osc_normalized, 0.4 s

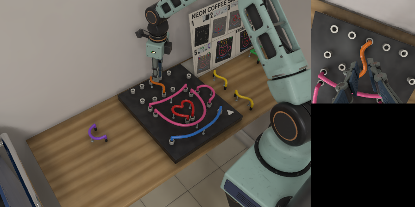R 587 -67 874, 1 0 -100, 45 -89 0, 20. Base. Camera -51 547 1695, 48 -46 -75, -69 -72 0

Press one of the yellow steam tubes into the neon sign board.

[-0.159, -0.110, 0.012, -0.010, 0.011, -0.007, 0.67, 0.000, 0.000, 0.000]
